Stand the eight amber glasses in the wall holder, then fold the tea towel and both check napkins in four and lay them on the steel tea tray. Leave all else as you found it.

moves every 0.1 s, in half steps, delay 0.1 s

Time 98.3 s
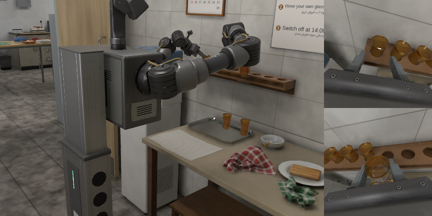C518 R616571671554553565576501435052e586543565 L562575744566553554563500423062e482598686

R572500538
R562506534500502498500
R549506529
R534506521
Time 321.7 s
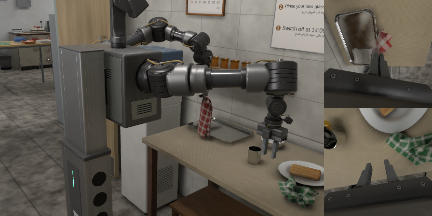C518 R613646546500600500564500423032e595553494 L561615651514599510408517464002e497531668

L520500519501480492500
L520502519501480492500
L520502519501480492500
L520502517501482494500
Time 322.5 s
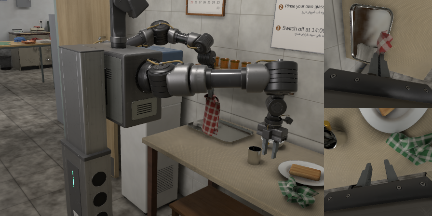C518 R613646546500600500564500423032e595553494 L570616658520597516423525441002e500535666

L505500505
hold
hold
hold
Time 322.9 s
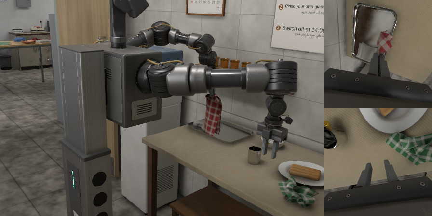C518 R613646546500600500564500423032e595553494 L571616659520597517425526439002e500536666

hold
hold
hold
hold
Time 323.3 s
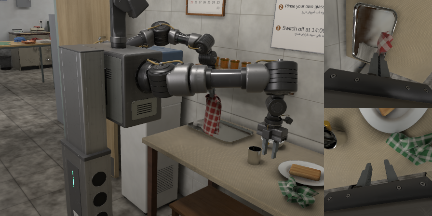C518 R613646546500600500564500423032e595553494 L571616659520597516425526439002e500536666

hold
hold
hold
hold
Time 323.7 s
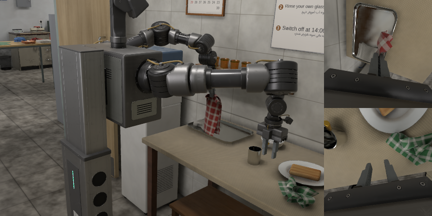C518 R613646546500600500564500423032e595553494 L571616659520597516425526439002e500536666

hold
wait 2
L504506503500500498500
L511514506503500496500
L519524511505500495500
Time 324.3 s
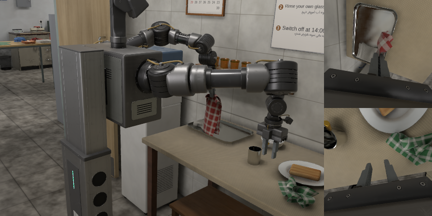C518 R613646546500600500564500423032e595553494 L571617659521596517426527439002e501537666

L522530513507500493500
L524534515507498491500
L526534518505498493500
L526534520505500493500
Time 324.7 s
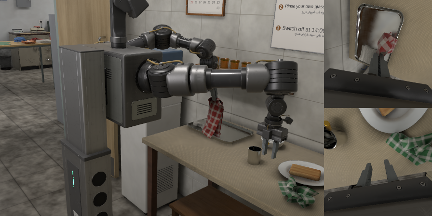C518 R613646546500600500564500423032e595553494 L576623662525594521427533440002e503542665

L527532522505500493500
L525534524505500493500
L525534522505500493500
L525534522507500493500
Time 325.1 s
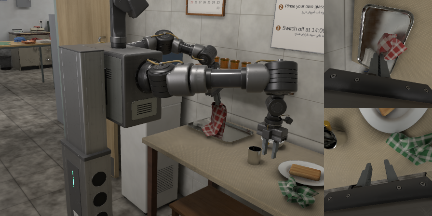C518 R613646546500600500564500423032e595553494 L581629666529593523429537441002e504547664

L525532522507500493500
L527532522505500493500
L525534524505500495500
L525534524505500495500
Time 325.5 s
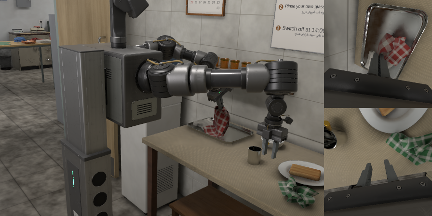C518 R613646546500600500564500423032e595553494 L587637671534590527431543443002e507556661

L525532522505500493500
L527532522505500493500
L525532522507500493500e510550483
L525532522507500493500e509554481
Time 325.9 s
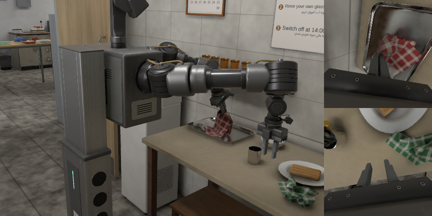C518 R613646546500600500564500423032e595553494 L592644675537588530432547444002e509562658

L523532521505500493500e509554477
Re500498502 L520524517e508540473
L513520512503498496500
L507510505
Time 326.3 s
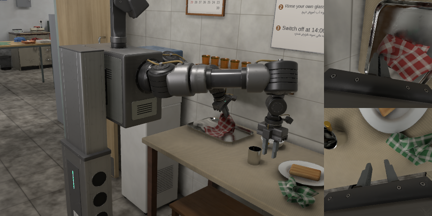C518 R613646546500600500564500423032e594554494 L597651679541585533434552446002e511574651

L504500503502500498500
L500500500
hold
hold
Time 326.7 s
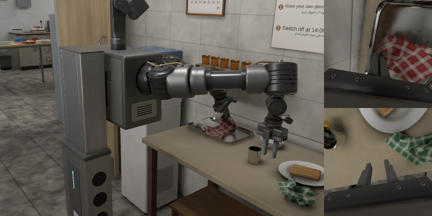C518 R613646546500600500564500423032e594554493 L598651680541585534435553446002e511575651

hold
L506494503502500498500
L509488505503500494500
L513486508505500493500
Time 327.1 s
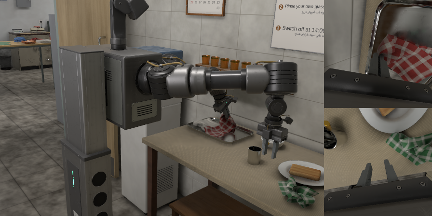C518 R613646546500600500564500423032e594554493 L599651680542584534435554447002e511574651

L515484510507500493500
L517484510507500493500
L517484508505500493500
L515486508505500493500
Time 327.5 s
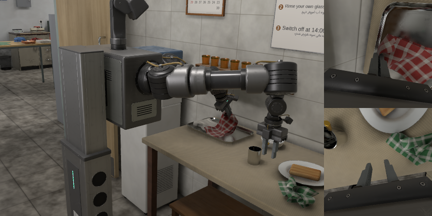C518 R613646546500600500564500423032e594554493 L602648682546581537438559449002e511574650

L513488508505500495500
L509492505
hold
hold
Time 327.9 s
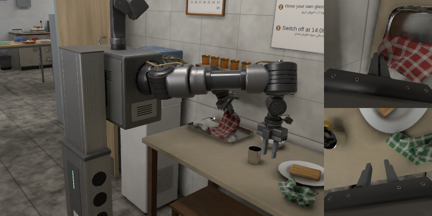C518 R613646546500600500564500423032e594554493 L604645683548578539440562450002e512575648

hold
hold
hold
L494490497
L491480495498500502500
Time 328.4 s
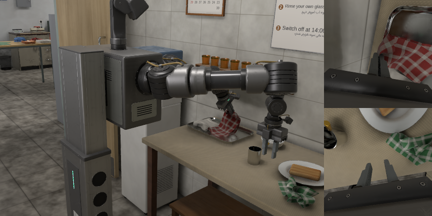C518 R614646546500600500564500423032e594554493 L604645683548578540440563451002e511574649

L483468490496500503500
L478458483495500505500
L472444480495498507500
L469436478493500509500
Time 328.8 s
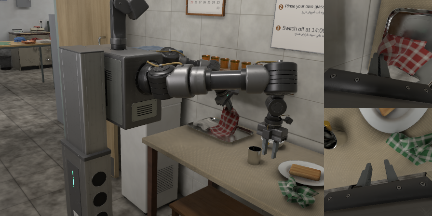C518 R613646546500600500564500423032e594554493 L600636680546581538438559449002e509564656

L467430475493500509500
L465432475492500511500
L462434471490500511500
L458440466490498511500
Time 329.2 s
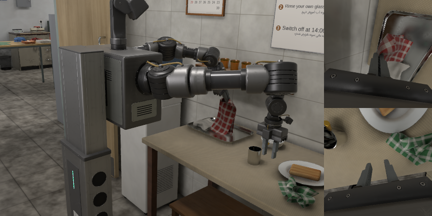C518 R613646546500600500564500423032e594554493 L593622675540585533434552446002e506551661

L451452461490498511500e482446514
L445466456490500511500
L442478454490500511500
L442490452490500511500e482462512
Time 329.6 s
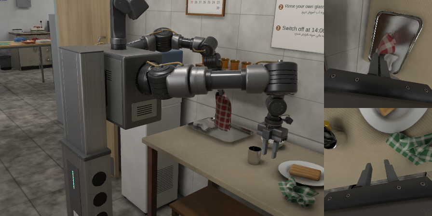C518 R613646546500600500564500423032e594554494 L582614666534590528431544443002e502542665

L440498450490500513500e484454502
L438502449490500513500e484452498
L440504450490498511500e484460500
L438502449490498511500e486462498
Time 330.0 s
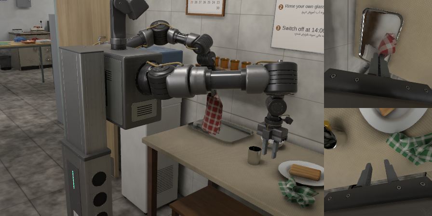C518 R613646546500600500564500423032e594554493 L570614656527593523428536440002e498533666

L438502449490500511500e486466498
L438502449490500511500e488476500
L438504449490500511500e489486505
L440502450490500511500
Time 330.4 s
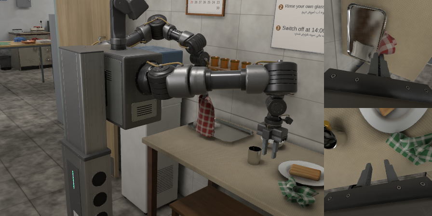C518 R613646546500600500564500423032e594554494 L559614647522596518426528439002e496528666

L440502450490500511500e494488501
L440502450490500511500e493476493
L440502450492500511500e493476491
L440502450492500511500e495488495
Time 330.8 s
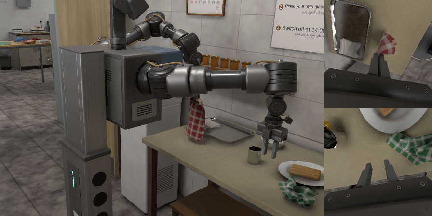C518 R613646546500600500564500423032e594554494 L545614635514598512424519438002e494523666

L446502454492500511500e496496501
L455500462493500509500e498498502
L465500471493500507500e497498504
L476500481
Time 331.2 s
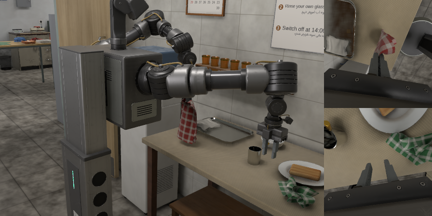C518 R613646546500600500564500423032e594554493 L535615627508599507423511437002e493522666

L487500490
L494500497500500502500
hold
L500500500
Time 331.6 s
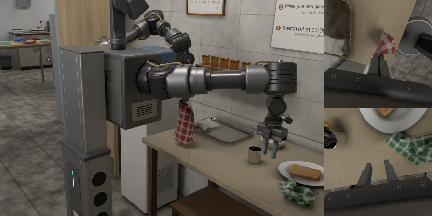C518 R613646546500600500564500423032e594554493 L533615626507600506423510437002e493522666

hold
hold
hold
hold
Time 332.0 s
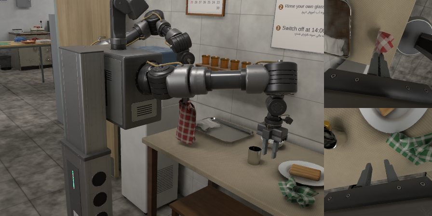C518 R613646546500600500564500423032e594554493 L533615626507600506423510437002e493522666

L505508505
L511516510
L518528515
L524536519
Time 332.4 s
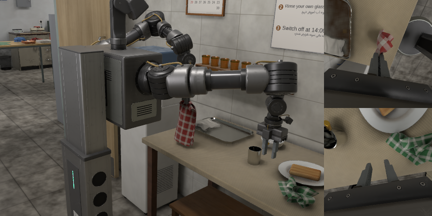C518 R613646546500600500564500423032e594554493 L535617627507600506423509437002e494523666

L527542522500500498500
L527544524
L529544524
L529546524500500498500
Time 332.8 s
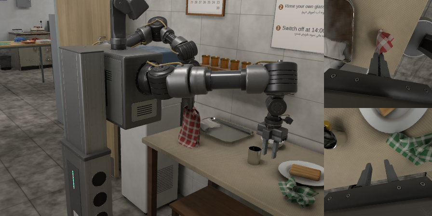C518 R613646546500600500564500423032e594554493 L541627632507600506423510437002e497532667

L529546524
L529544526503500496500
L529544526
L529544524
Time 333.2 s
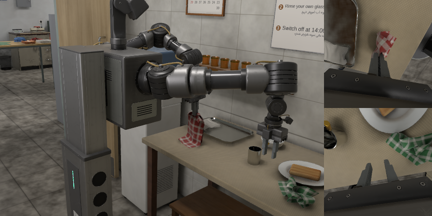C518 R613646546500600500564500423032e594554493 L548637638509599507423511437002e500540668

L529546524e513530494
L529546524
L531544524500500498500
L529544524
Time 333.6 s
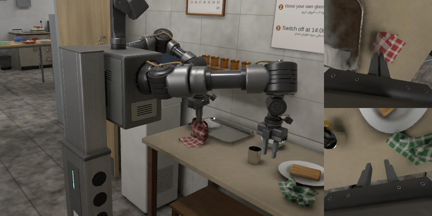C518 R613646546500600500564500423032e594554494 L554646642509599507423512437002e503547666

L531544526503500496500
L531540526
L533534529503500496500
L536528531505498495500
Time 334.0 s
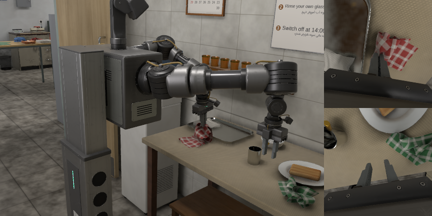C518 R613646546500600500564500423032e594554494 L560654647510599508423513437002e505553665

L538522531507498493500
L540516532508500489500
L540512534510500489500e505526495
L540508534510500489500e504526497
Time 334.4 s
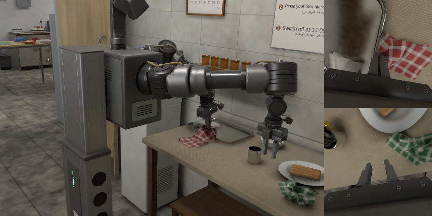C518 R613646546500600500564500423032e594554494 L569659655517598514425522438002e507560662

L540506534510500489500e505528495
Re500502502 L540504536510500487500e503528496
L538506533510500489500
L538504533508500489500
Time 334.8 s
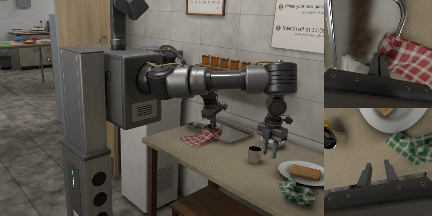C518 R613646546500600500564500423032e594554493 L578660662524595520427531439002e508566660

L531504526507500491500
L522502519505500493500
L511502510
hold
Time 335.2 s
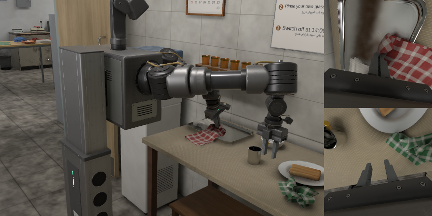C518 R614646546500600500564500423032e594554493 L583661666528593523428537441002e508568658

L500500500
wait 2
L508500503504500497500e498512500
L515502508507500495500e499518496
L520502515507500491500e502522498
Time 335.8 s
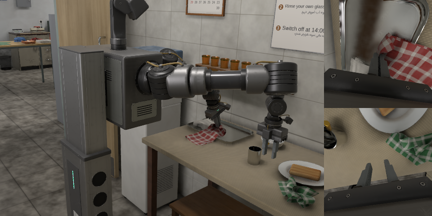C518 R613646546500600500564500423032e594554493 L584661666530592525429539441002e508571658

L526502518510500489500e499520496
L528502520510500487500e503522494
L530504518510500487500e503526490
L530500520510500487500e503526492
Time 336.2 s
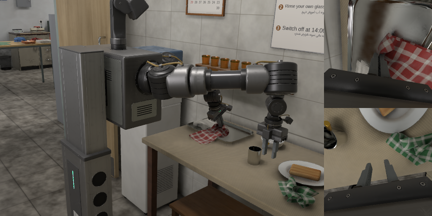C518 R613646546500600500564500423032e594554493 L589661670537588530432547444002e509575657

L528498518512500487500e501522492
L526496518512500487500e501520494
L526494518510500489500e501514490
L528490520510500489500e504512486
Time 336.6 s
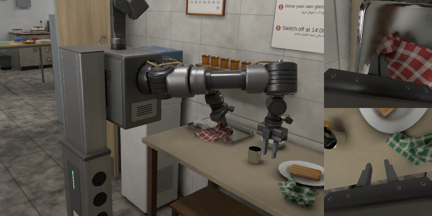C518 R613646546500600500564500423032e594554493 L595661674544582537437557448002e509580655

L529486522507500491500e505510480
L529482524507500491500
L527480522507500491500
L525478522507500491500
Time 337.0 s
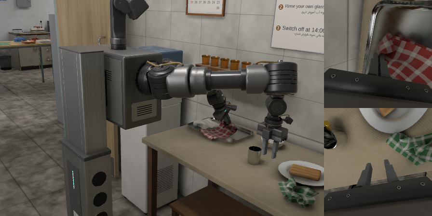C518 R613646546500600500564500423032e594554493 L601659678548578540440563450002e510581651

L525478522507500491500
L524480519507500493500
L518484515505500495500
L511490508
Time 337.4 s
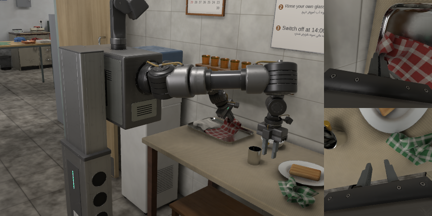C518 R613646546500600500564500423032e594554493 L606654682553573544444569454002e511584644

hold
hold
L500498502
hold
hold
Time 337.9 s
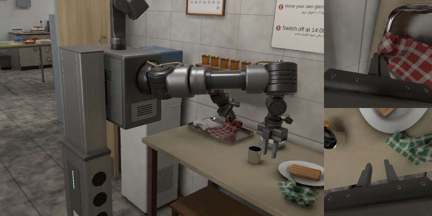C518 R613646546500600500564500423032e594554493 L607653683553572544444569454002e511585642

hold
L495498495498500502500
L487500492496500503500
L477500489493500509500
L472500484490500511500
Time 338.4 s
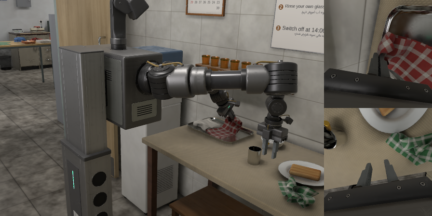C518 R614646546500600500564500423032e594554493 L605653682552574543443567453002e511581648

L469498478490500513500
L469500478490500513500
L469504478488500515500
L470508480488500515500
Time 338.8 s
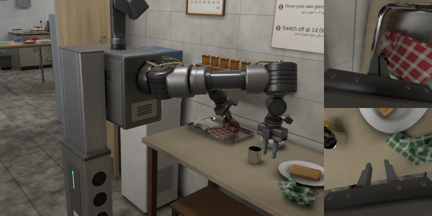C518 R613646546500600500564500423032e594554493 L600653678546580539438560449002e510577653

L470512482488500513500
L472514482488500513500
L474516484490500513500
L474520482490500513500
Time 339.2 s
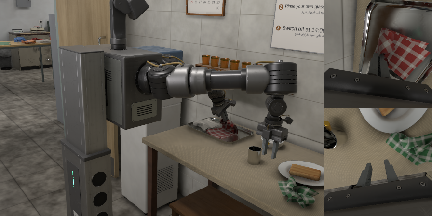C518 R613646546500600500564500423032e594554493 L594655674538587532433550445002e509576654

L476522483490500513500
L478524485488500513500
L476526485488500513500
L476526485490500511500
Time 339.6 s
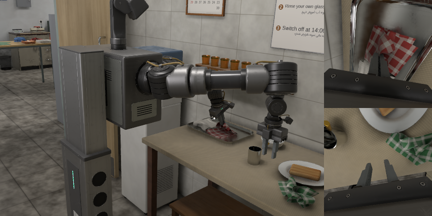C518 R613646546500600500564500423032e594554493 L589660671530592525429539441002e510578652

L476528485490500511500
L478528485490500513500
L481522487492500511500e510518457
L487514490495500507500e503510478
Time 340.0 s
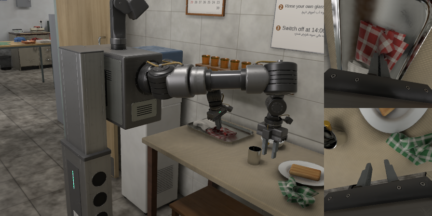C518 R613646546500600500564500423032e594554493 L584666668522596518426529439002e511582646

L492506497e501504494
Le501502496
hold
hold
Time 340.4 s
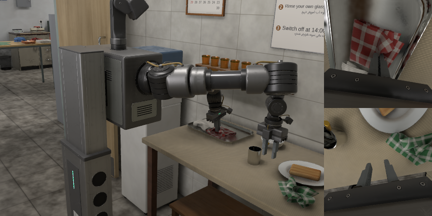C518 R613646546500600500564500423032e594554493 L583668667519597516425525438002e512583643

R500500500
L498500500500500500514
L496500499500500500506
L496500497500500500511
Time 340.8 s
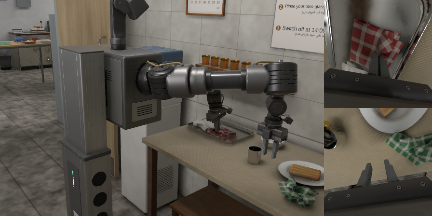C518 R614646546500600500564500423032e594554494 L583668667519597516425525439002e512583643

L497498496
L495498495500500500507
L494498497
L494498497498500500507
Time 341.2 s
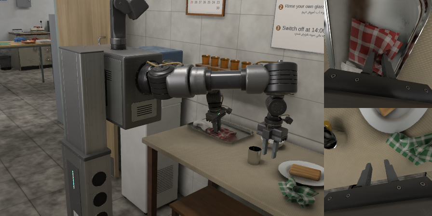C518 R614646546500600500564500423032e594554494 L582668666519597516425525439021e511581647

L496498497
L493498495
L487498488
L482492485
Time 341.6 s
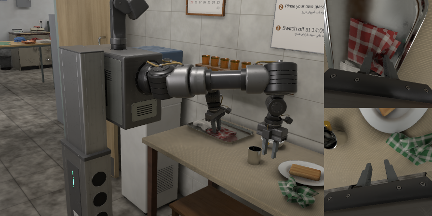C518 R613646546500600500564500423032e594554494 L581667665519597516425525438028e510580651

L476488481
L474480480500500500505
L474470480
L472458480
